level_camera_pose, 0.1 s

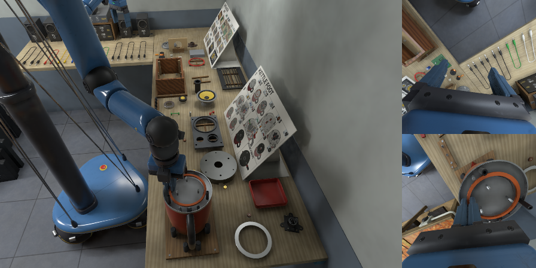R -92 640 428, 0 100 0, 99 0 -16, 7. L -444 552 1444, 0 100 0, -80 0 60, 94. Base. Camera 841, 0 70 71, 100 0 0
R477660357500600500599500484007 L389638611500600500420500560094 B500500500

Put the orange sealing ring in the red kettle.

R477661357500600500599500484000
